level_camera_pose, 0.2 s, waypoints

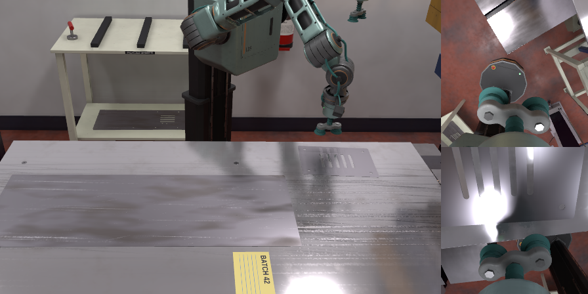R 324 688 1180, -1 100 7, -99 0 -16, 40. L 424 439 1433, 0 100 0, -68 0 -73, 40. Camera 727, 1 53 84, 100 -2 0
R581672545499600507401500484040 L606610608500600500432500427040

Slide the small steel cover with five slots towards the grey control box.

R583673546500600507400500503040
